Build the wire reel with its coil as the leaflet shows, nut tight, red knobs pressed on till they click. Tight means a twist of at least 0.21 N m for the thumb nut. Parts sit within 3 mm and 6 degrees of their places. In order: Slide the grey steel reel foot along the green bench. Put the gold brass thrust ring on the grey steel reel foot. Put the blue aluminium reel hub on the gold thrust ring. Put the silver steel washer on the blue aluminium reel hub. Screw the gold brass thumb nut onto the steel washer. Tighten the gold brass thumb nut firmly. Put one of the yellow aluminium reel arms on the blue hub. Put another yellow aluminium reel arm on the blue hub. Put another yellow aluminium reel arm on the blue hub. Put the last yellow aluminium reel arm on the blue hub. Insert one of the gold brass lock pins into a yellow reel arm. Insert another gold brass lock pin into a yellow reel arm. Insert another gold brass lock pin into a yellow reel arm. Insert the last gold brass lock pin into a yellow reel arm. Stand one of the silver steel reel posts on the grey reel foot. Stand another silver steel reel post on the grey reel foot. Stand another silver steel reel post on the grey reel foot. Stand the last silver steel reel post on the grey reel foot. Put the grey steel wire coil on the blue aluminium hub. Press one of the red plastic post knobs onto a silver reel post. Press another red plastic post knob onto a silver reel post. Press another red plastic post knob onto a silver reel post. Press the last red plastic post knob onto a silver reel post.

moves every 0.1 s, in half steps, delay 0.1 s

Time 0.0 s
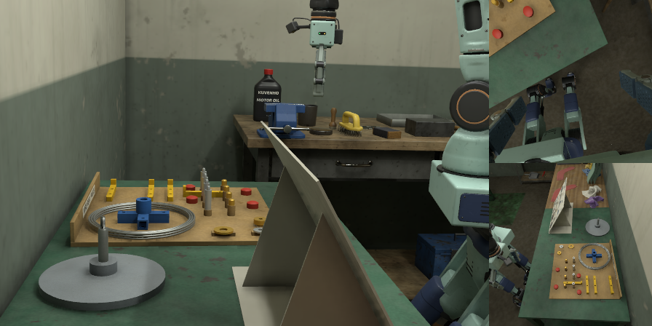C512 R550532626500600500514500599138e615440571

hold
R500496500
R500484500e500484500
R500468500e500466500
R500454500e500458500
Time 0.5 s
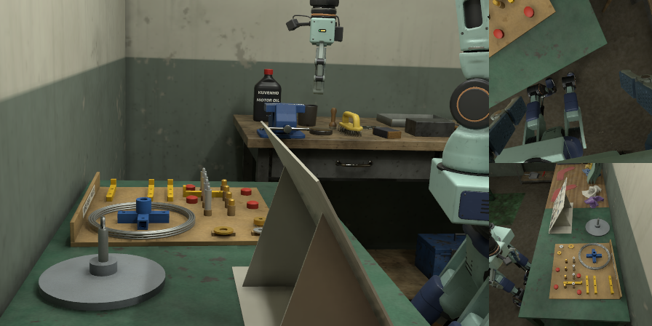C512 R550530626500600500514500599138e615439571

R500450500e502458498
R500452500e502458498
R500460500e500460500
R500460500e500460500
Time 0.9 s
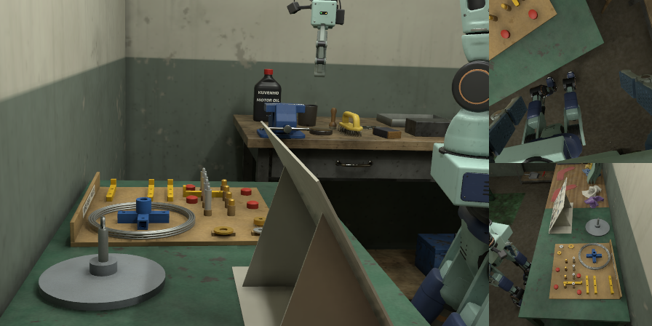C512 R550519626500600500514500599138e616430571

R500460500e500460500
R500460500e500460500
R500462500e500458500
R500472500e498460502
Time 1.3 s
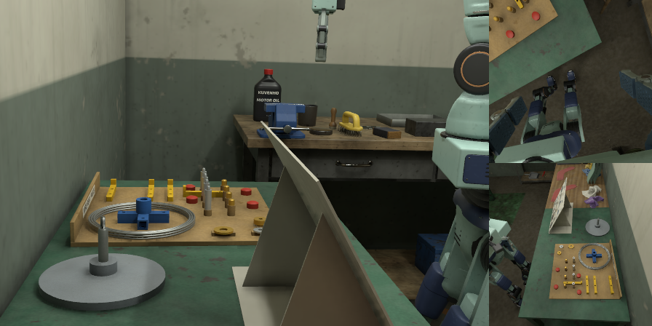C512 R550510626500600500514500599138e616421571

R500484500e498472502
hold
hold
hold
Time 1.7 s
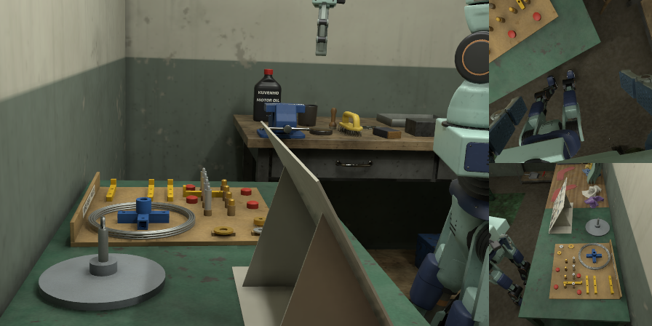C512 R550507626500600500514500599138e615415572

hold
hold
B501501507
B505505522
B509509540
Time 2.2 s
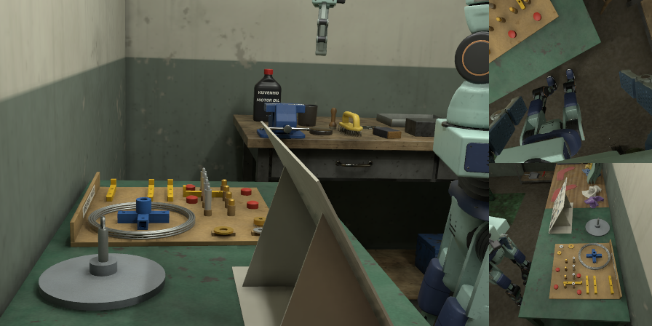C512 R550507626500600500514500599138e615415571

B511513554
B512514559
B512513557
B510510547
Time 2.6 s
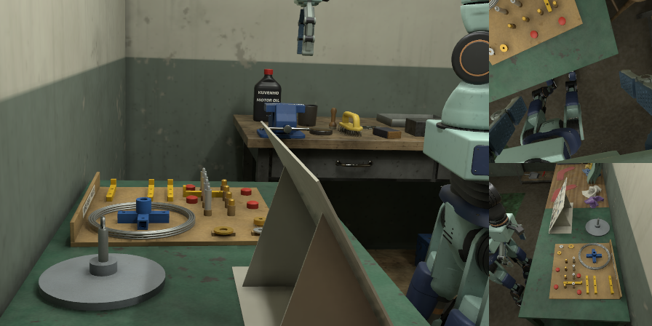C512 R536507608500600500499500600138e609415564

B506507531
hold
hold
hold
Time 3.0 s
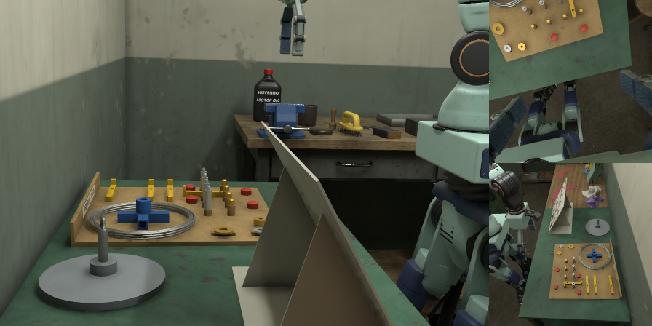C512 R528507594500600500489500599138e605415558

hold
hold
R494502494
R487504487499498502496
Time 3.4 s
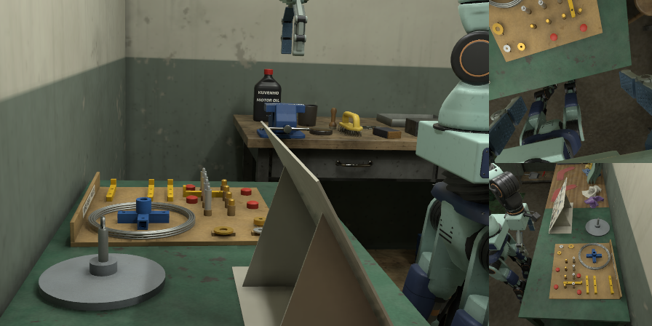C512 R528507595500600500490500599138e605415558

R482506479
R477508473499498502493
R467510466501498504500
R459512459501496504495
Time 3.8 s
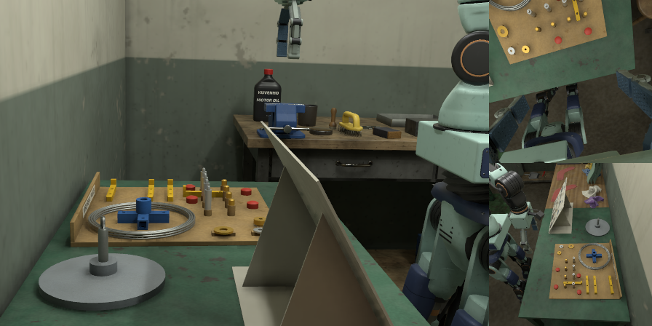C512 R525508591499600500488500599131e604415558

R457514452499496504500
R454514450499496504496
R452512448498496506500
R452514448498496506495
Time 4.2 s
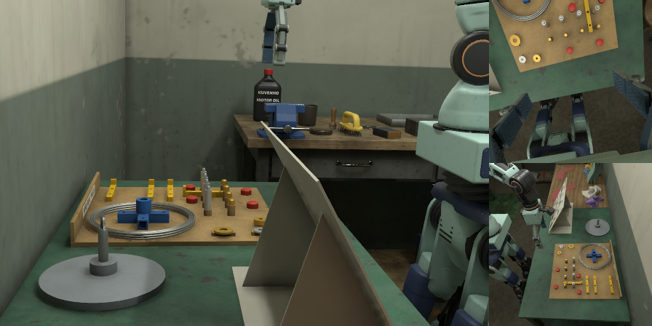C512 R515511581496600499486500599122e599416558

R454514448498496506500
R454514448500494506496
R452514448500496506500
R452516448498496506495
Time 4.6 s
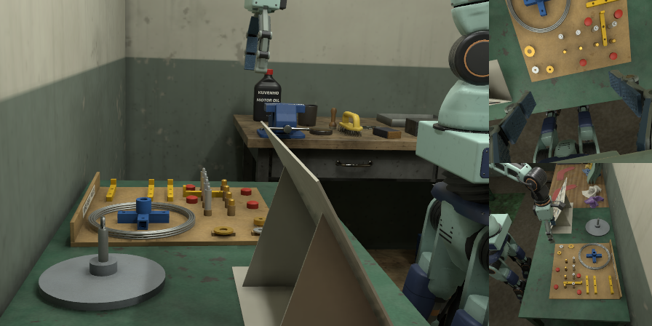C512 R505514570493600499482500598114e593418557

R450514449498496506500
R452514448498496506496
R453514446498496506500
R452514448500494506495
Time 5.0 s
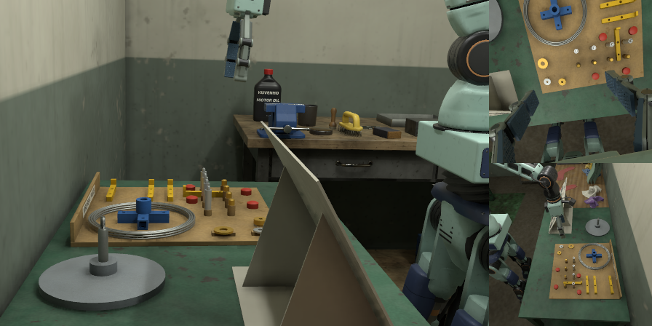C512 R495517558489599498480500598105e586421556

R456516449500494506500
R461518447498496506496
R462520445497496508500
R464522443497494508496
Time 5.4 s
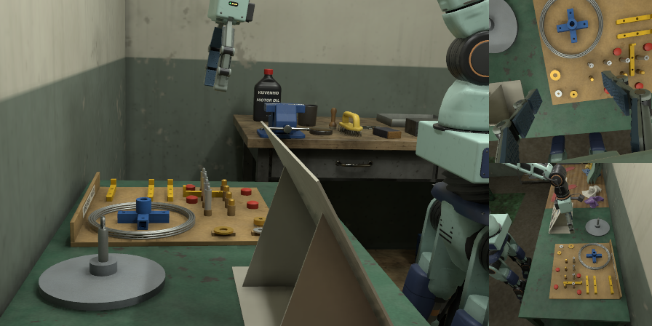C512 R485521547486599497476500597096e578424553

R467524442497494508500
R467526442497494508496
R469528443497494509500
R472528440497494509495
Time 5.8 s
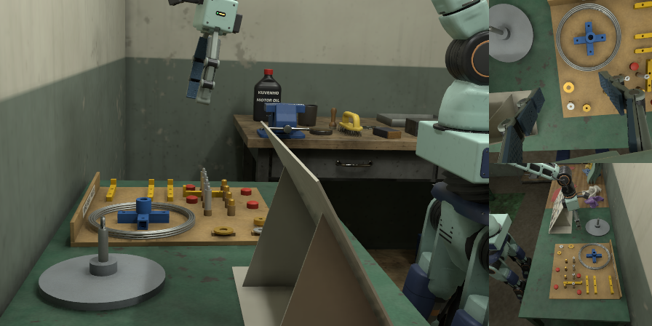C512 R478526534481598494472500596088e573427550

R472526440497496508500
R470526439497496508496
R471528442497494509500
R471528442497494509496
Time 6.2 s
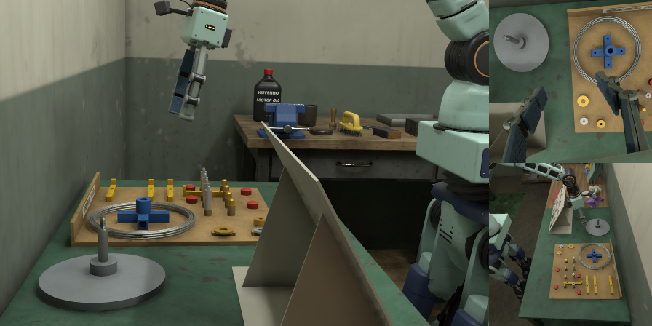C512 R472531523477597492469500595081e567431546

R473526442497494508500
R472528440497494508496
R472528440497496508500
R474528440497496508497
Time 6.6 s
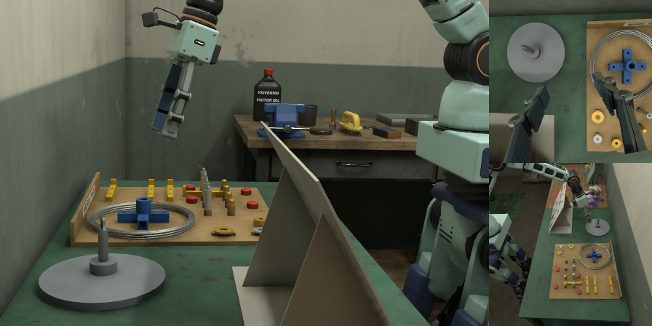C512 R465538508471595489464500593070e562436541

R474530440498496506500
R475532443499498504497
R475534443
R477534443
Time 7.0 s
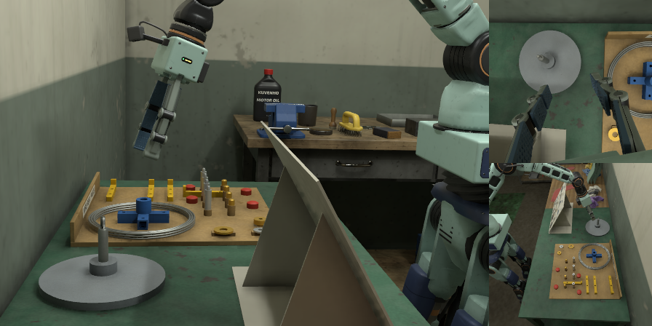C512 R459545495468594487462500592064e556443534

R478532446
R481530449499498502497
R485526457
R488520466
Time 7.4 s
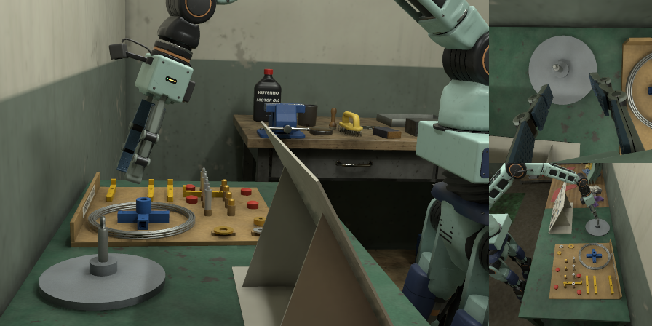C512 R455552483468594487461499592061e551452526

R490514473
R493510483
R496506492
R499502497498500499503
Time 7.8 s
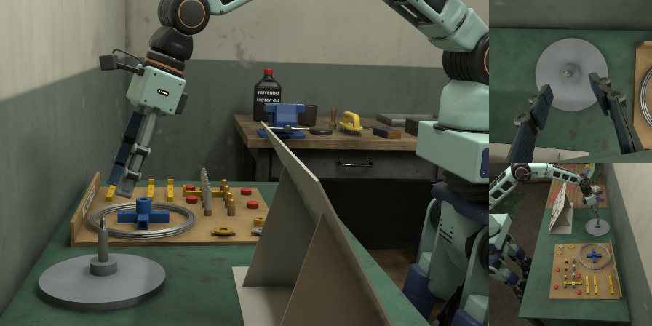C512 R453556477468594487461499592061e549458523

hold
hold
R500500500499500502496
hold
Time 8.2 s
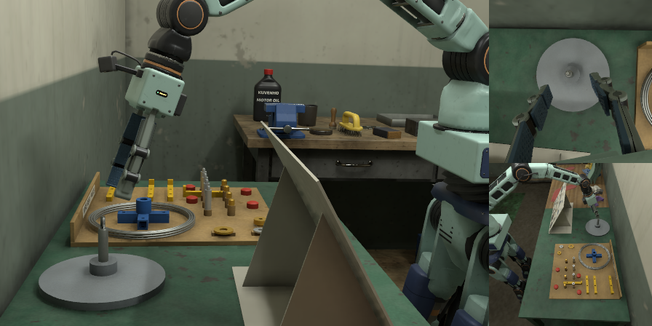C512 R452556477468594486461500592064e548458523

hold
hold
R498504499
R498510499501500498496
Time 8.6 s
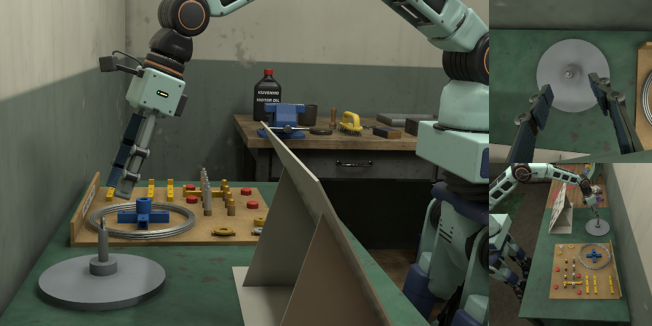C512 R452556477467593486461500592060e548457523

R496516499
R493522496500500500497
R493530496
R491534495500500500495
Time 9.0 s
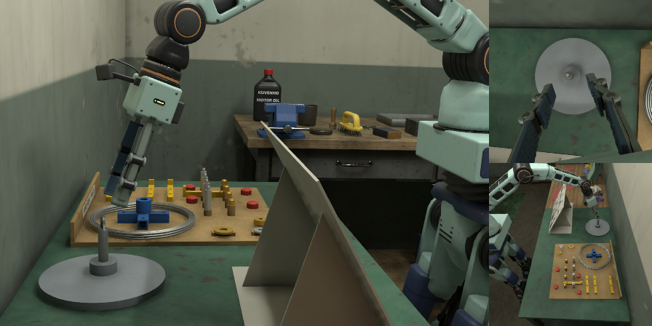C512 R451560476468594486461500592053e547460522

R489538494
R490544492502500501495
R488546492
R488546492499500502496
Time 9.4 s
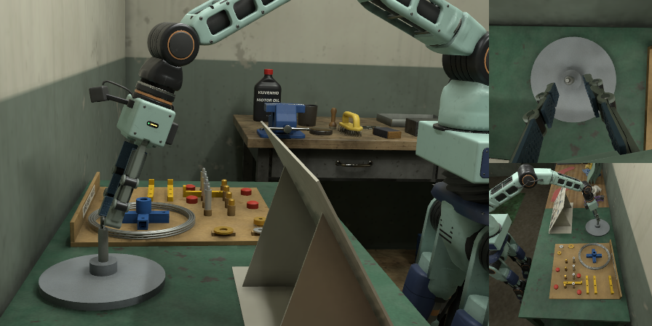C512 R449569475468594487461499592043e544467520

R489542496
R489534496
R492530497
R493526496500500500497
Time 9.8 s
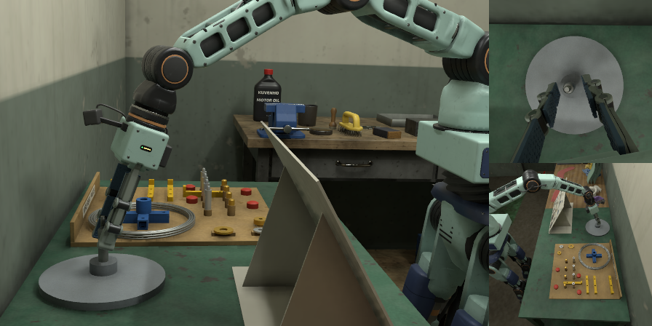C512 R446577474468594487461500592039e541475519

R495518496
R496512499
R498506499
hold
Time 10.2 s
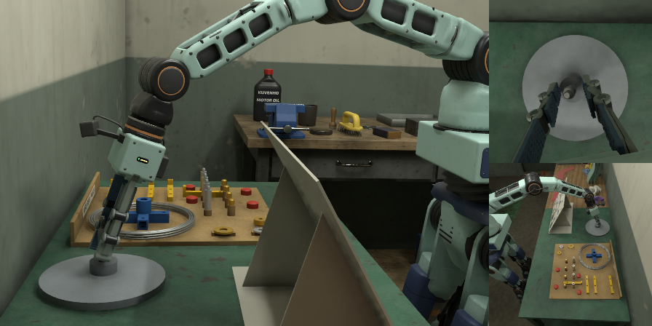C512 R446581473468594487461500592036e540479518

hold
R500500500500500500464
hold
hold
hold
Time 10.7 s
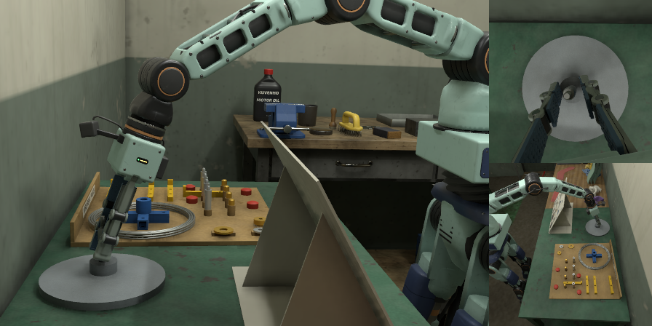C512 R446581473468594487461500592027e540479518

hold
hold
hold
hold
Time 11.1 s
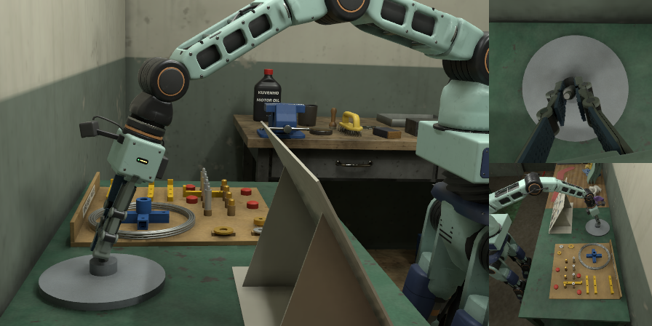C512 R446581473468594487461500592015e540479518

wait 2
R500498500
R500494500
R499492502
R501486503
R501482503
R502478501
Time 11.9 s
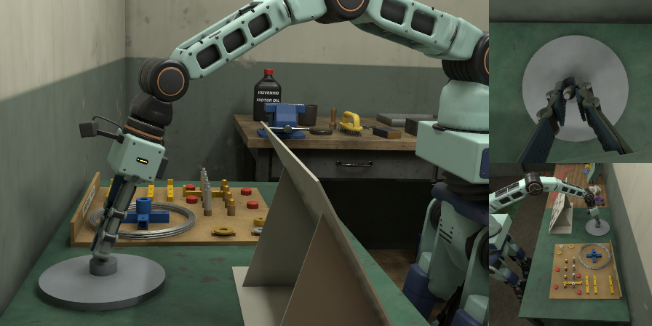C512 R446581473468594487461500592015e540479518

R502476501
R501472503
R501470503
R501468503
hold
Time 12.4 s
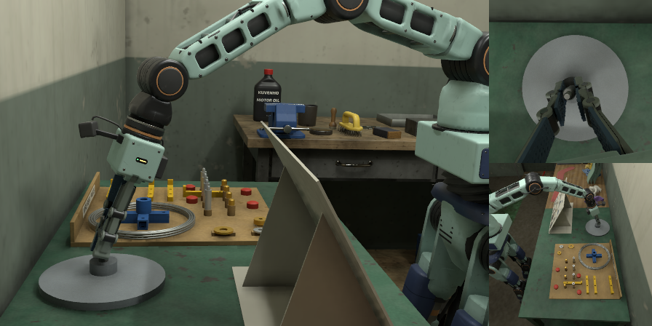C512 R446581473468594487461500592015e540479518

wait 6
R502466505
R504466506
R504466506
R504468506
R504468506
